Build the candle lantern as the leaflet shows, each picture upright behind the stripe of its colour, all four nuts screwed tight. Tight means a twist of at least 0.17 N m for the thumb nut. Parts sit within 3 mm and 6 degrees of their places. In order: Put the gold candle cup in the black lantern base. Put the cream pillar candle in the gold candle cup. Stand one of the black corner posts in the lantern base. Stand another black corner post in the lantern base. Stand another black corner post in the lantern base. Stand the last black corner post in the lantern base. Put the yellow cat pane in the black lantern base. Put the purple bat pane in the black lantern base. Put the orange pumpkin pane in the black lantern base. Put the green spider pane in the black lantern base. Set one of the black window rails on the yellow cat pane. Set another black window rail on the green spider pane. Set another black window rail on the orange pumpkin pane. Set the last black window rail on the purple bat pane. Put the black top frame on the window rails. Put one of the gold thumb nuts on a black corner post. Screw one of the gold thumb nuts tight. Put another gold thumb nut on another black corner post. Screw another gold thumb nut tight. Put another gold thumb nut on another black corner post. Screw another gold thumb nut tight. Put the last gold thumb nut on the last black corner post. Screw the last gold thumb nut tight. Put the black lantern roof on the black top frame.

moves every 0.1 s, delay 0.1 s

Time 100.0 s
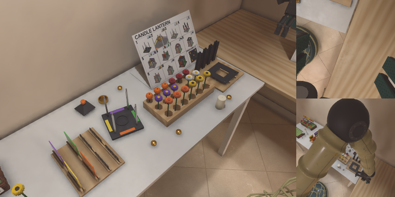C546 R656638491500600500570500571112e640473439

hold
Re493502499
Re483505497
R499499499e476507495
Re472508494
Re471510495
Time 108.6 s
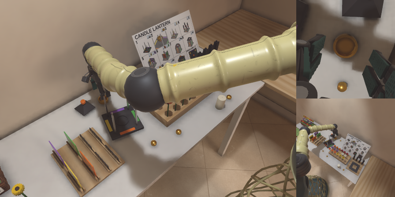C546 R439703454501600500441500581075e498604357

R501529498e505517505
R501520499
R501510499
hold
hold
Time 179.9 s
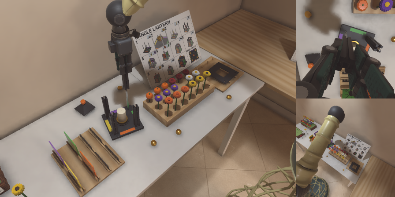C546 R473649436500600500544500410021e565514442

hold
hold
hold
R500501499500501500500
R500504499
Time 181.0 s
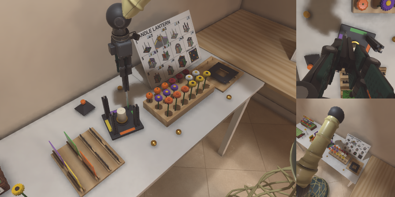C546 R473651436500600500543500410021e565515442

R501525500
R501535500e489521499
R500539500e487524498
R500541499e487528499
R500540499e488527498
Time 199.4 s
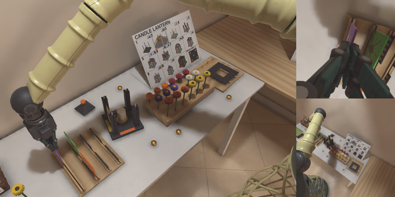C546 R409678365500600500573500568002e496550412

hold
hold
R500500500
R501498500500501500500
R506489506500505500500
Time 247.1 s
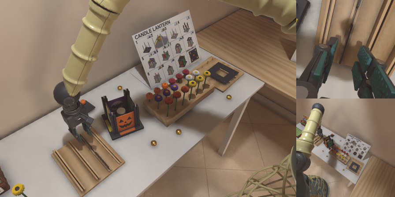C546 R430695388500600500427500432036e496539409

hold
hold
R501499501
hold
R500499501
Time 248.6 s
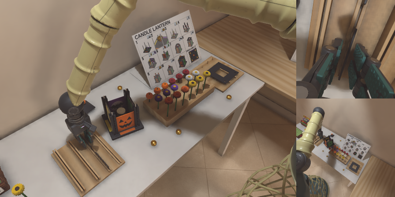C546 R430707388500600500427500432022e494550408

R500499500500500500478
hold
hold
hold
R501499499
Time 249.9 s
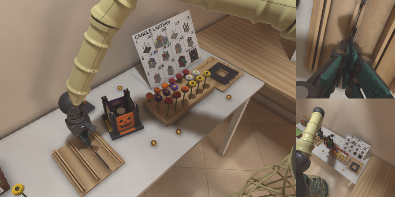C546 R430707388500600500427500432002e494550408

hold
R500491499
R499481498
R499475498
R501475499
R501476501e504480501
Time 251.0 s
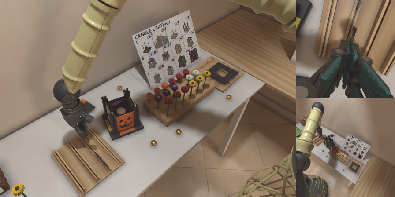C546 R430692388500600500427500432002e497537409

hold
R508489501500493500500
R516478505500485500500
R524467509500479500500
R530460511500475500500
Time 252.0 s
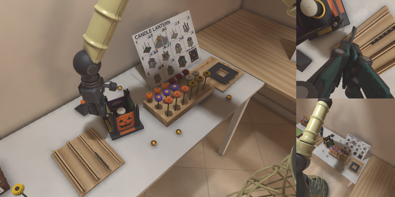C546 R454667398499600500493500400002e520511435

R545504520500460499500
R532515515500471499500
R517520508500485499500
R507515502
R502507499501499500500
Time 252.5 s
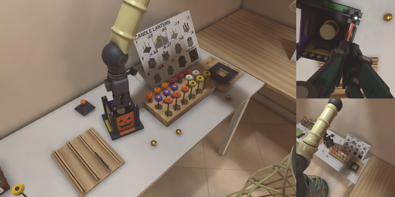C546 R471672406500600499543499410002e527515446

R501502499
R502501499
hold
hold
R499500499
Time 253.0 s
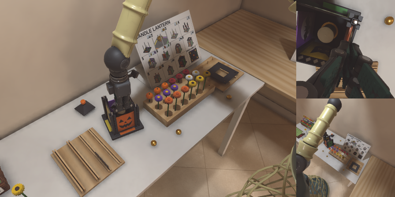C546 R472673406500600500543500410002e526515445

hold
hold
hold
R500501500500499500500
R500504500
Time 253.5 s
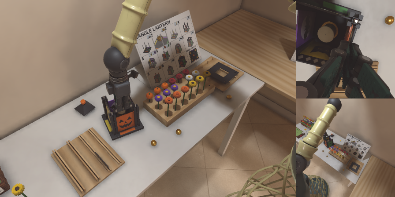C546 R471673406500600500544500410002e526516445

R500507499e496503497
Re496502497
hold
hold
hold
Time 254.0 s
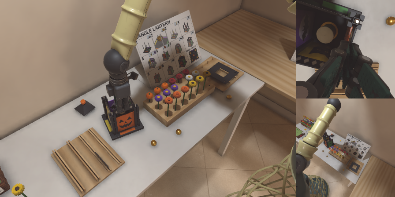C546 R472675406500600500544500410002e525517444

R500507500
R500514500
R500515500
R501511500500500500514
R501505499500500500512
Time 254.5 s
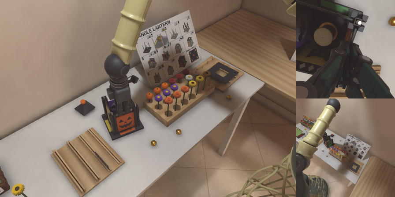C546 R471681406500600500544500410005e522520443

hold
R501499500
R500499499
R500500499
hold
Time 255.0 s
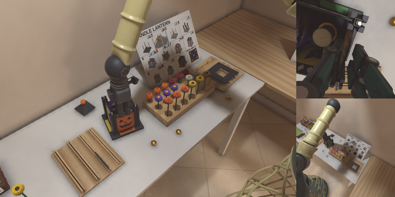C546 R472681406500600500544500410018e522521443

hold
hold
R500485499e507489501
R498472496500503500518e512480502
R491470482500515500500e502478488
R483478467500529500500e485481468
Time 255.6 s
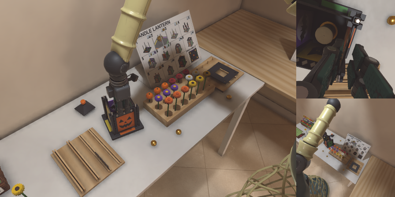C546 R471674405500600500540500408028e524514441

R476494456500539500500e471488451
R473508451500543500500e462498441
R476522454500541500500e460509439
R478530459500538500500e462518441
R480538465500534500500
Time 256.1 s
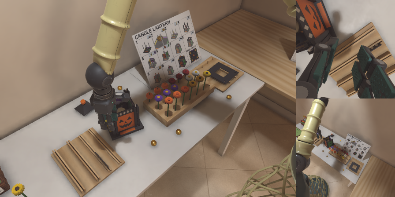C546 R459677381500600500468500405036e505515411

R481541467500531501500
R484537472500526501500
R488528479500519501500
R494515490500510501500
hold
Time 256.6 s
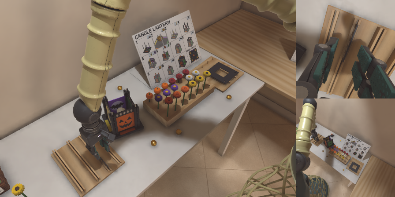C546 R450695366500600500428500431036e494529392

hold
R500499500500500500500
R500500500
hold
R501500501
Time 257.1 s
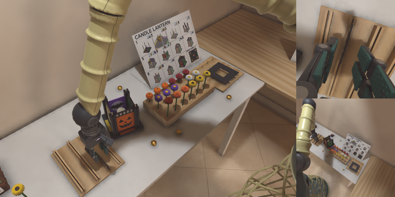C546 R450696366500600500427500432036e494529392

hold
hold
R500499501
hold
R501500500
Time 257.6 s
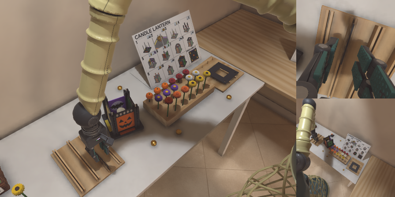C546 R450695367500600500427500432036e494529392

hold
hold
R499512498500500500486
R499524497
R500529498
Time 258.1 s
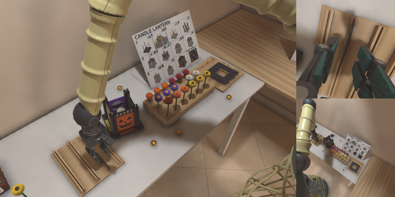C546 R450699366500600500427500432025e493534391

R500524499
R501514500
R500504500
hold
R501500499500500500478
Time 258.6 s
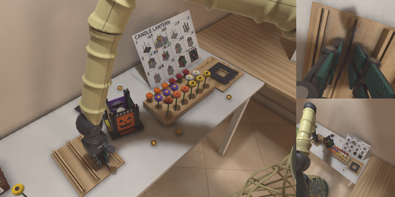C546 R450708366500600500427500432022e491540390

hold
hold
R500499500
hold
hold
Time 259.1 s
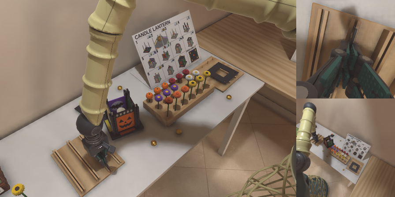C546 R450708366500600500427500432003e491539390

hold
hold
hold
R499500499
hold
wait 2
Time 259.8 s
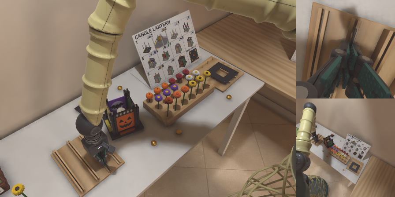C546 R450708366500600500427500432002e491540390

R500491499
R500481499e504483499
R500475499
R501473499
R501474500
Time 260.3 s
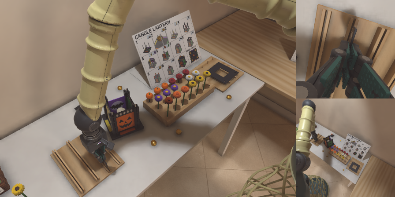C546 R450698365500600500427500432002e493531390

R500479501
R500488500
R500496501
R500500501
hold
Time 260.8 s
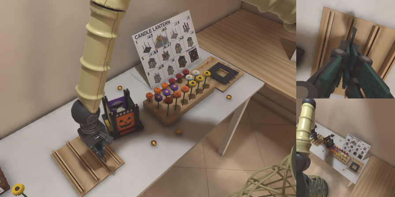C546 R450692366500600500427500432002e495526393

R501498501500499500500
R503490510500493500500
R504480520500487500500
R506470530500482500500
R507465537500478500500
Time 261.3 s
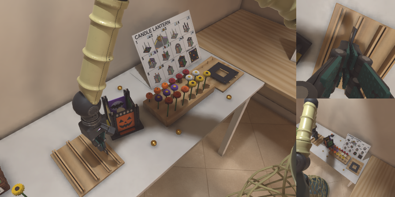C546 R451684374500600500440500420002e500520403

R508463542500476500500e531479554
R508465544500475500500e534483555
R508471546500472499500e535491557
R508478550500471499500e536500558
R509487554500470500500e537507556
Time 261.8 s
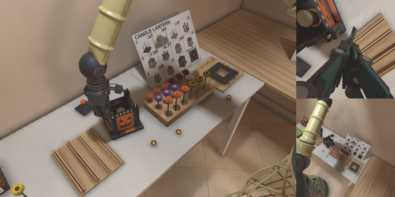C546 R455667399500600500486500401002e519513434

R511494557500469500500e538512554
R511499557500468500500e536517549
R510505553501469500500
R507514538501478500500
R503519521501488500500
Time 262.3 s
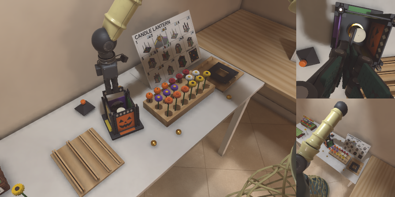C546 R460669427500600499539499408002e536523459

R501515508501495500500
R500507502
R500502499500500500500
hold
R500501499
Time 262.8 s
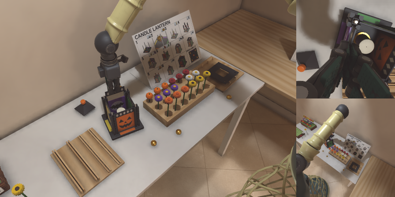C546 R461673430500600499543499410002e535526460

hold
R499500498
hold
hold
hold
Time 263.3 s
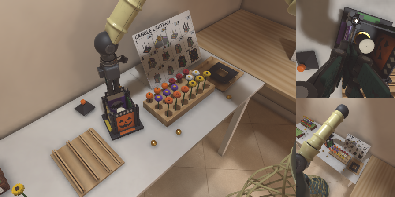C546 R460674429500600499543499410002e535526459

R501500500500499500500
R501501501
R501504500
R501505499
R500504499
hold
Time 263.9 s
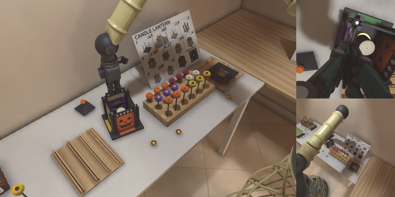C546 R460676430500600499544499410002e534527459

R501499500
hold
hold
hold
R500507499
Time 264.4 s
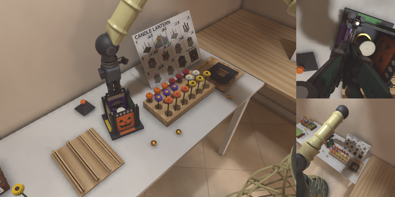C546 R461676430500600499544499410002e534527459

R500514499
R500515499
R500511500500500501514
R500506500500500501512
hold
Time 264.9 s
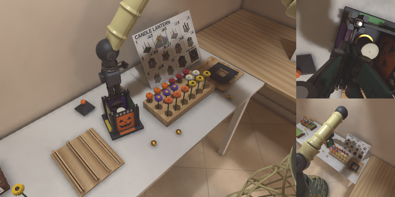C546 R460682430500600499544499410009e532531458

hold
R500499499
hold
hold
R501488499
R501476499501500500540
